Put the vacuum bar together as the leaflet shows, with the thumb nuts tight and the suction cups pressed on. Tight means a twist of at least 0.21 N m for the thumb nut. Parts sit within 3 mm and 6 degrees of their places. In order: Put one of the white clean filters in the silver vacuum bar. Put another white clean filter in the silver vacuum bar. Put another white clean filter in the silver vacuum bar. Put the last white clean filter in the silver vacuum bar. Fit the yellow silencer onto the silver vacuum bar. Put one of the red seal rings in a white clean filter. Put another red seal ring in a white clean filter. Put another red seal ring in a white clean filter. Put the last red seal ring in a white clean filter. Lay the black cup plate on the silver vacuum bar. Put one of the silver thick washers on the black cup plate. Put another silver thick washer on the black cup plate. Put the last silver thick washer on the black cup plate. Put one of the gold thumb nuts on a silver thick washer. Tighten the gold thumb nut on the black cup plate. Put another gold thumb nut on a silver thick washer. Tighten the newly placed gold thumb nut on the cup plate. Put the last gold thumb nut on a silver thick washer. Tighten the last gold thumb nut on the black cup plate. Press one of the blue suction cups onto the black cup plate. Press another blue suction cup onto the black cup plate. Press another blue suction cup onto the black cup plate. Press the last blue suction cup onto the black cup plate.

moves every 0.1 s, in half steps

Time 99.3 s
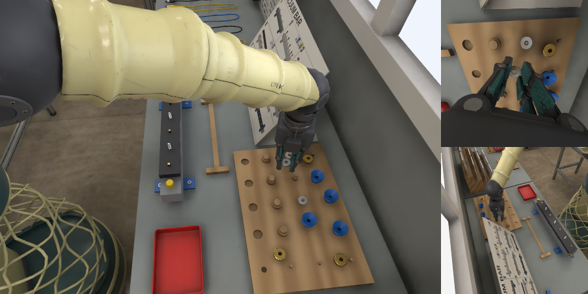C553 R534651356501600500597499476020e453527296

R422474560498496501500
R419476565501496502500
R419478565501496502500e470466523
R417480563500494500500
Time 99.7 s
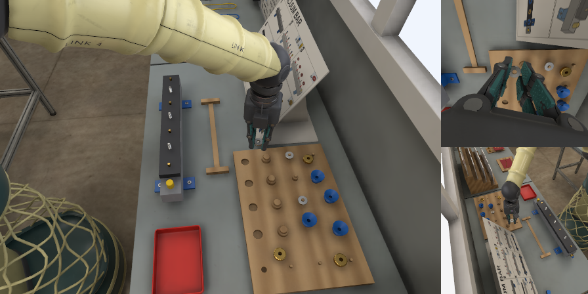C553 R517646370501600500598499479020e445517303

R419478562500494500500
R419474562500496503500
R420474564501496502500
R422478562501494502500
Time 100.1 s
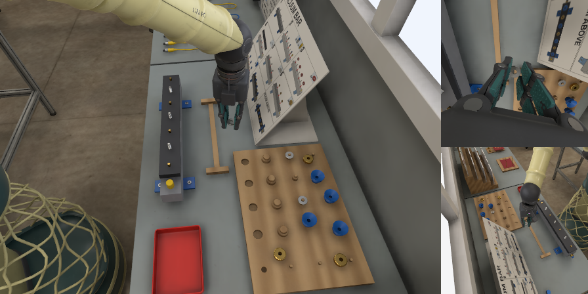C553 R499640384501600500599499483020e437509311

R421478565
R421476565500496500500e467476533
R419478565500494500500e466478534
R417482563e464480538
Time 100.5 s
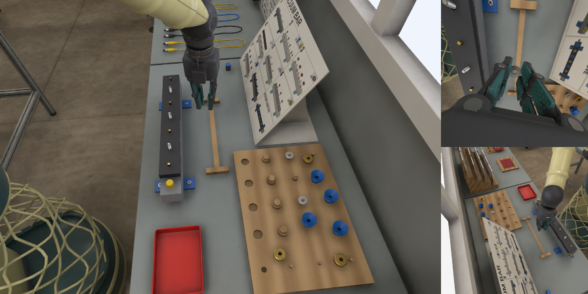C553 R481636398501600500599499487020e429504319

R420484564501496502500
R420488564501494502500
R422496562501494502500
R423508561500496500500
